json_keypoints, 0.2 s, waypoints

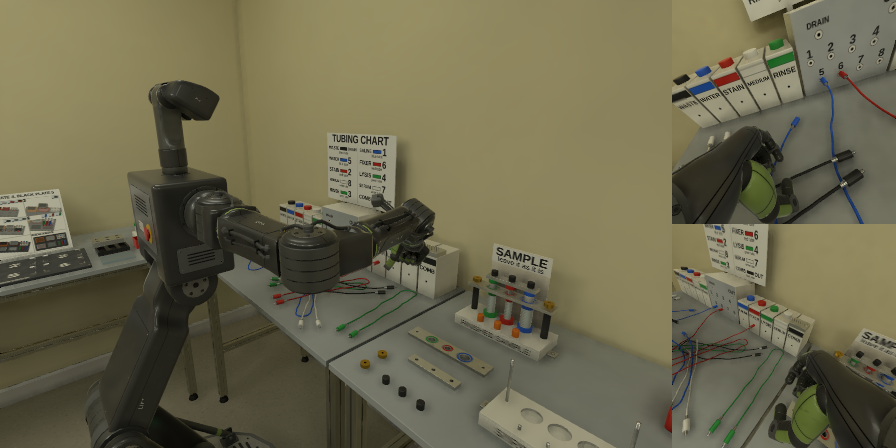R 424 -379 1070, -11 43 -90, 97 26 0, 17, tips 17 25 106, 17 69 108, 7 44 74, -10 41 66, -21 39 60. L 477 382 891, 6 -30 -95, -98 -21 0, 13, tips 17 -27 107, 17 -67 108, 7 -43 74, -10 -40 66, -22 -39 60. Base. Camera -243 -976 1445, 60 75 -28, 78 -63 -1
{"right": {"points": [437.2, -430.8, 1177.7, 405.9, -384.1, 1070.1, 441.4, -374.7, 1070.1], "thumb": [17.2, 24.8, 106.3], "index": [16.9, 69.5, 107.8], "middle": [6.6, 43.6, 74.2], "ring": [-10.0, 40.5, 65.7], "little": [-21.1, 38.8, 59.8]}, "left": {"points": [469.9, 418.5, 1005.1, 461.1, 378.7, 891.0, 493.8, 385.7, 890.9], "thumb": [17.2, -26.7, 106.6], "index": [17.2, -66.9, 107.9], "middle": [6.6, -43.4, 74.1], "ring": [-9.9, -40.0, 66.1], "little": [-21.5, -39.2, 59.5]}, "base": [0.0, 0.0, 0.000]}

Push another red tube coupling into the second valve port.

{"right": {"points": [437.5, -430.8, 1177.5, 406.0, -384.1, 1069.9, 441.8, -374.6, 1069.9], "thumb": [16.9, 24.4, 106.8], "index": [17.1, 70.2, 107.3], "middle": [6.6, 43.6, 74.3], "ring": [-10.0, 40.5, 64.8], "little": [-20.8, 38.7, 59.9]}, "left": {"points": [474.5, 406.0, 988.8, 467.3, 366.5, 874.7, 496.8, 372.7, 874.6], "thumb": [17.2, -29.4, 106.6], "index": [17.1, -64.5, 107.8], "middle": [6.6, -43.4, 73.5], "ring": [-9.9, -40.1, 65.8], "little": [-21.0, -39.3, 58.8]}}
